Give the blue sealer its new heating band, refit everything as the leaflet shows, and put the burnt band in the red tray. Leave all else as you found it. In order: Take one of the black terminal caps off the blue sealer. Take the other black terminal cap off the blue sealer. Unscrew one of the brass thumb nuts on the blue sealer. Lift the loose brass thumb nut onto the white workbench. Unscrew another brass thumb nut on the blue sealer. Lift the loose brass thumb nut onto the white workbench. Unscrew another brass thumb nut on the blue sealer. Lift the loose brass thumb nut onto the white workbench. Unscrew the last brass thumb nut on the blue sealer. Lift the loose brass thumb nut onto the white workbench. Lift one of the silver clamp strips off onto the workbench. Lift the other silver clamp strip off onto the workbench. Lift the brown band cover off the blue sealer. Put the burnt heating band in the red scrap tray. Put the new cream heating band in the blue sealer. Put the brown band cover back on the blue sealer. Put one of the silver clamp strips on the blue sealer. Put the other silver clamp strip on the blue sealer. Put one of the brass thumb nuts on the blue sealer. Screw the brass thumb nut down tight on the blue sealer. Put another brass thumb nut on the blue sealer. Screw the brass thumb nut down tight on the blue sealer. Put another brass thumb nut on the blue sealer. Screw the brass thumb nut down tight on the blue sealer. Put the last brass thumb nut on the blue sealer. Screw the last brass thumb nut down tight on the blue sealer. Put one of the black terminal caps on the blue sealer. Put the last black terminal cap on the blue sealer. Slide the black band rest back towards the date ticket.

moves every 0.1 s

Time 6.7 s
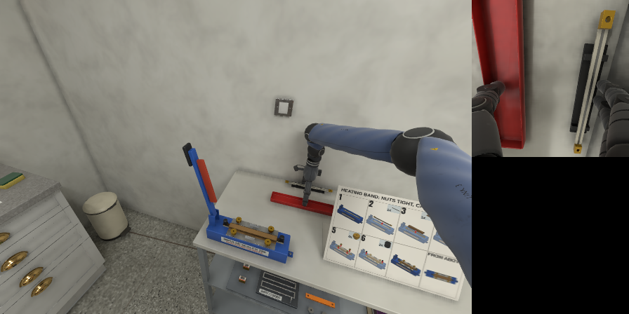C533 R595685453498600497534504594152t500411677i515588678m485588678e612562353

R498501496
R498500495i500499501m500499501
R498500494
hold
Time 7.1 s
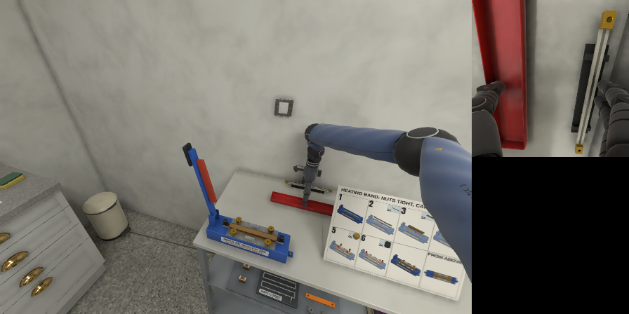C533 R594685452499600497534503594152t500411676i515590677m485590677e613561352

Ri500497501m500497501
Ri500496501m500496501
hold
R499500497i500496501m500496501
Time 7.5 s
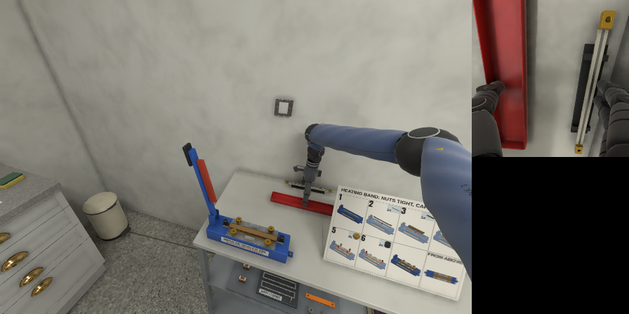C533 R594685452499600497534503594152t500411676i515588678m485588678e614561352

hold
hold
Ri500498501
R498500496m500498501
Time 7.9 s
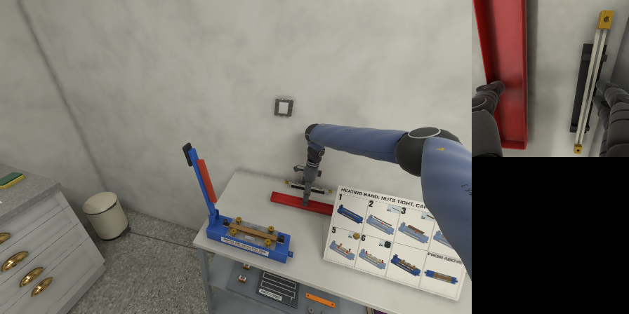C533 R594685451498600497534503594152t500411676i515587678m485587678e614561352

R497500493
R497500491
R497500490e498500501
R496500490e498501501
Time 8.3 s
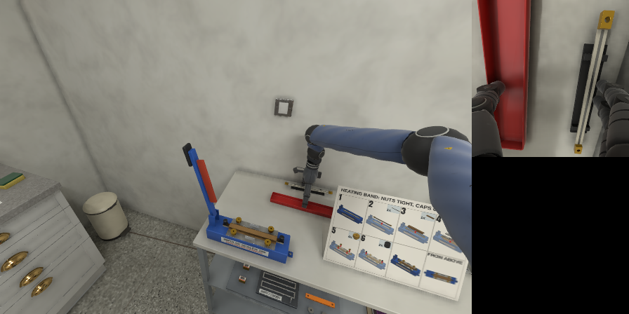C533 R593686448499600497534503594152t500411677i515587678m485587678e616560351

R497500491
R498498493495500501500
R499494496489500503500i500498501
R497492497489500504500
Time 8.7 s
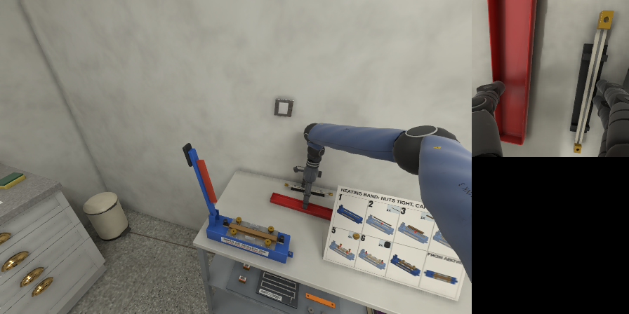C533 R592684447496599489533512594152t500411677i515588678m485588678e612560353

R496495494493500502500
R497498491
R498499490m500498501
R498500491
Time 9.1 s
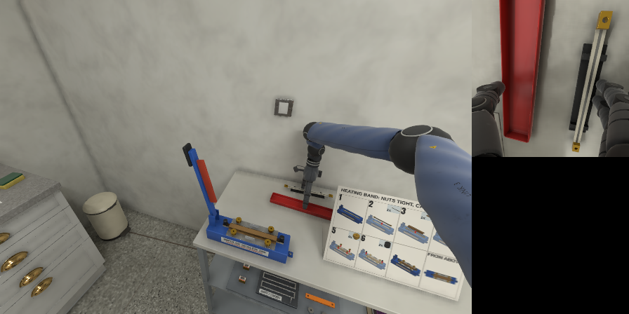C533 R592683444495599486533515593152t500411677i515587678m485587678e610560353

R497500493m500499501
R497500495
R498499496
Ri500499500
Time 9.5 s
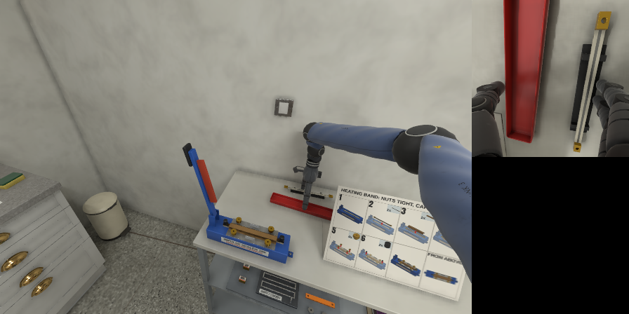C533 R591683443495599486533515593152t500411676i515587678m485587679e612560353

hold
R499500498
R499499498m500498500
R499497498
R500494498500500500500
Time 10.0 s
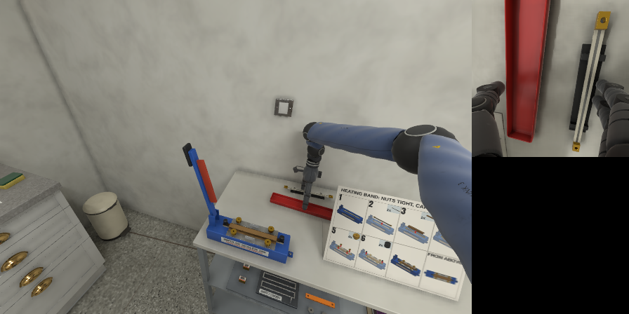C533 R591682443495599485533515593152t500411676i515587678m485586679e612560353

R499491498502500500500
R499489498504500499500i500501500m500501499
R499489497506500497500m500502499
R499489496508500497500
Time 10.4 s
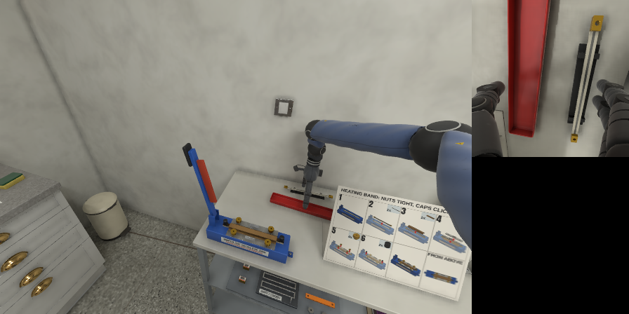C533 R591679442497600491534509594152t500411676i515588678m485586678e619556349

R498489496508500498500
R498492497506500498500
hold
R498498499
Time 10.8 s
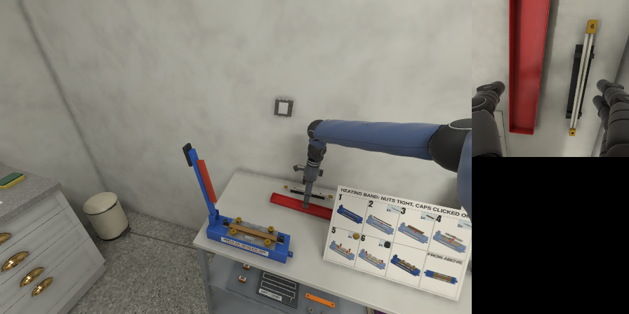C533 R591676442500600500534500594152t500411676i515588678m485587678e626553346

hold
hold
R496488494500485500500t500509500i500492500m500491500e499488500
R491477487500468500500t500512500i500488500m500487500e504475496
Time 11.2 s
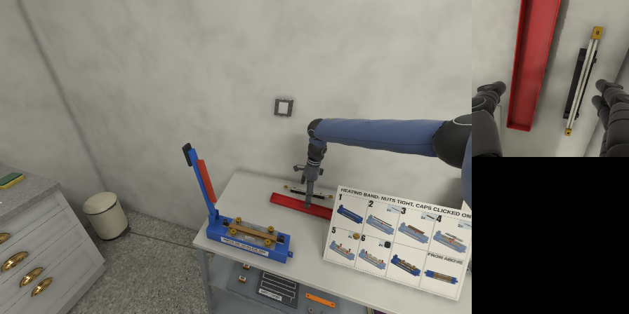C533 R590675441500600500524500597150t500413677i515586678m485585678e627550345

R484474475500456500500t500511500i500489500m500488500e509471492
R478479464499448500500t500508500i500489500m500488500e509471491
R473484458499445500500t500506500i500489500m500488500e509472490
R470488454499446500500t500505500i500489500m500488500e507475491
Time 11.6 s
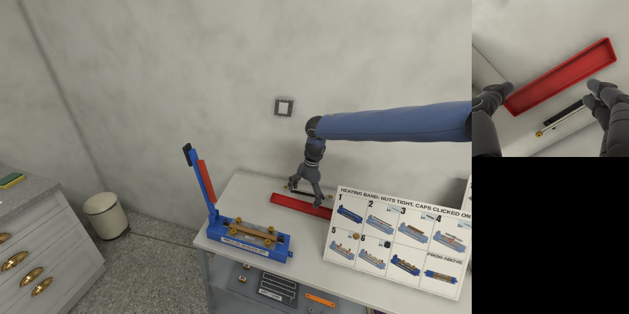C533 R580665424500600501442499581118t500427677i515569678m485567678e632536340

R470490452499446500500t500506500i500489500m500488500e504475492
R469490452499445500500t500507500i500489500m500488500e501474493
R468489452498445500500t500508500i500489500m500488500e497475495
R469489452498445500500t500509500i500489500m500488500e495477496
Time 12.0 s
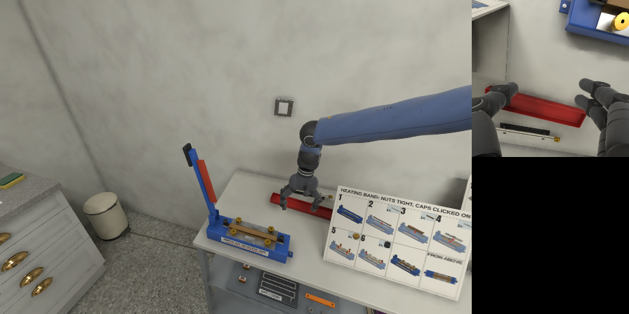C533 R566661403500600501400500509096t500435677i515556678m485552678e634523336

R468489452499444500500t500509500i500489500m500488500e494477496
R468490452499445500500t500509500i500488500m500488500e492477497
R469490452498445500500t500509500i500488500m500488500e489478499
R470490453498447500500t500509500i500488500m500488500e490483499
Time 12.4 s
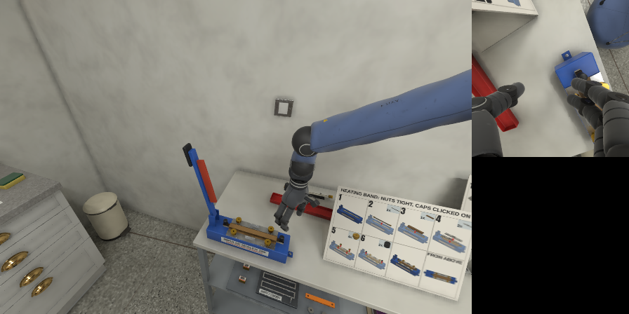C533 R553657382500600501428501431072t500446677i515542678m485539678e630511334

R473491459499454500500t500511500i500488500m500488500e499499500
R478493468499463500500t500511500i500488500m500495500e502505501
R488496483499479500500t500512500i500494500m500495500
R495498494t500512500i500495500m500498500
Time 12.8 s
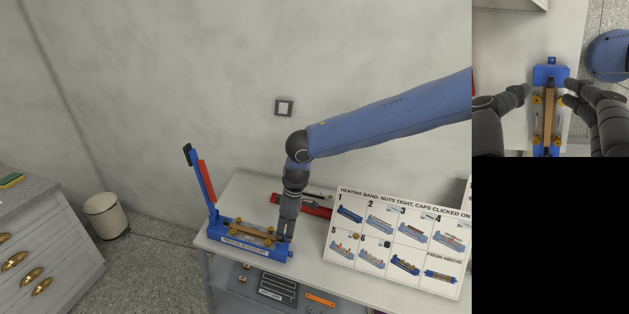C533 R546655371500600501466501406048t500460677i515531678m485530678e629509335

Rt500512500
Rt500504499i500494499m500495499
Rt500503500i500499500m500499500
Rt500503500
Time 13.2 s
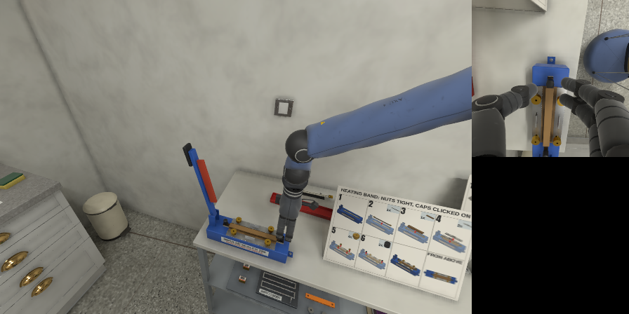C533 R546655371500600500466500406037t500467677i515527678m485527678e629509334

R499504500t500505500i500499500m500499500
R500515500500499500500t500501500i500499500m500500501
R500522500t500505498i500494499m500495499
R500522500t500502500i500499500m500499500
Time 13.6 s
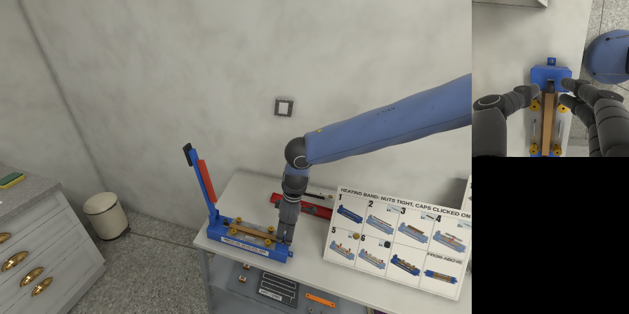C533 R546662371500600500467500406031t500472676i515525678m485525678e629514337

R499517500500500500500t500507499i500496499m500496499e499513506
R499512499t500500501i500501501m500501501e499509504
R499506499i500501500
hold
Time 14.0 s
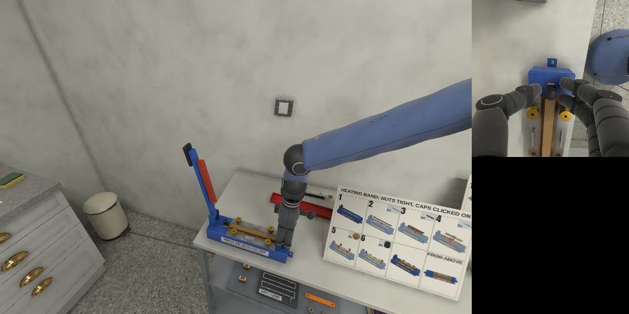C533 R546667371500600500467500406028t500474676i515524678m485525678e628518338

Ri500501500
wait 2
Rt500505500i500495500m500494500
hold
Rt500505500i500495500m500494500
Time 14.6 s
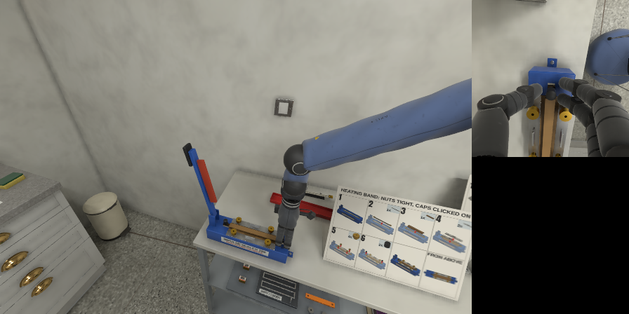C533 R546667371500600500467500406026t500475677i515523678m485523679e628518338

Rt500505500i500495500m500494500
Rt500505500i500495500m500494500
Rt500505500i500495500m500494499
Rt500505500i500495500m500498499
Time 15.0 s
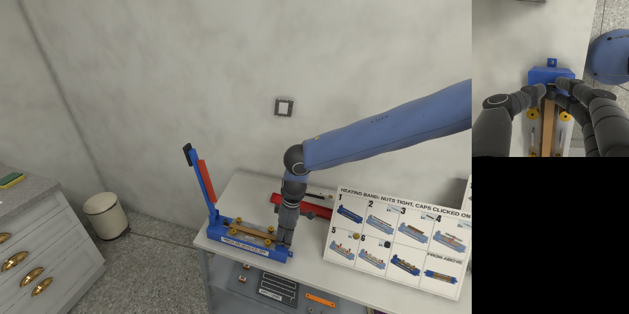C533 R546667371500600500467500406012t500482677i515517678m485517679e628518339

Rt500502500i500495500m500499499
Rt500500499i500495500
Ri500495500
R500498499i500495500
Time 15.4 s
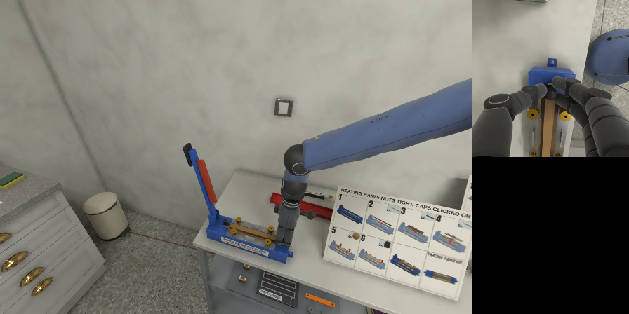C533 R546667371500600500467500406009t500482676i515511678m485517679e628518338

R500497499t500506498i500496498m500494498
R499496499t500516494i500490495m500486495
R499495499t500521491i500487493m500482493
R499495499t500522489i500487493m500480491
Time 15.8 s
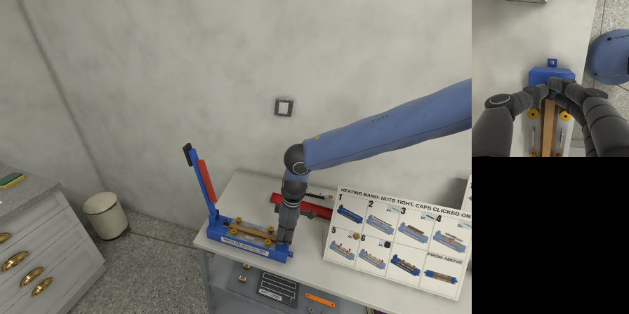C533 R547667371500600500466500406000t500487675i515502674m485517679e628518338

R499494499t500523488i500490494m500476489
Rt500517492i500496498m500479491
Rt500511495i500500501m500483493
Rt500509496i500501501m500484493
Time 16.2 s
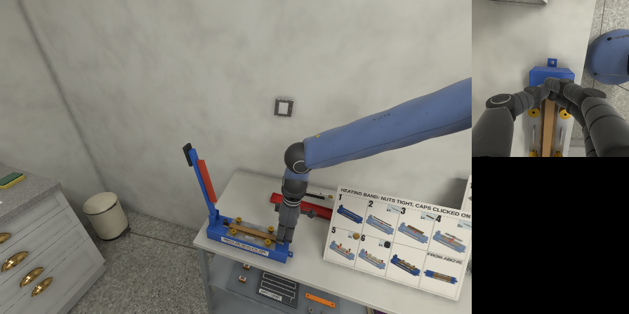C533 R547665371500600500466500406000t500488675i515500673m485518679e628517338

hold
Rt500510496
R499494499t500507498i500502501m500488496
R499486499500501500500t500504499i500504502m500490497
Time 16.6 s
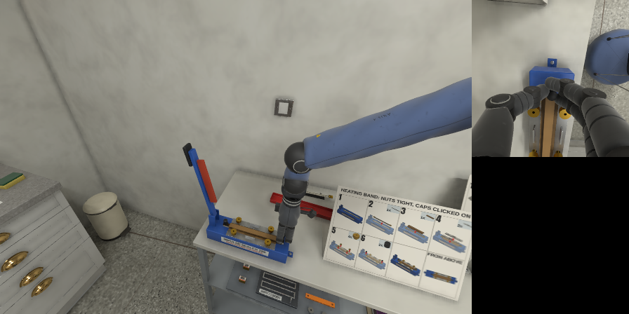C533 R547665371500600500467500406000t500487675i515501674m485518678e629516337

R504482504500505500500t500503499i500506502m500492497
R514481514500511500500t500502499i500506502m500493497
R524485525500515500500t500501500m500494498e514496489
R533492534500517500500i500503501e514501491
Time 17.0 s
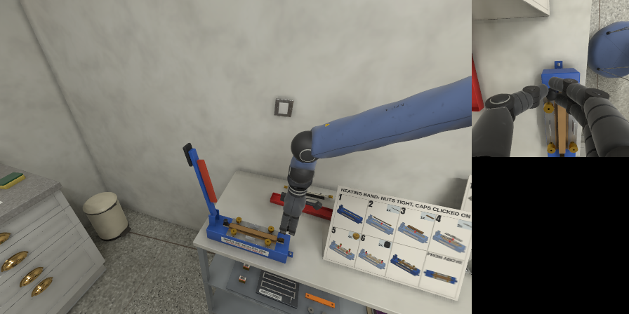C533 R553658378500600500453500412005t500485676i515507676m485518678e633513333

R537499538500519500500t500501499e520518493
R537506537500520499500i500502501m500495499e523531495
R533517533500521499500e515533500
R526531526501522499500t500503499e507533505
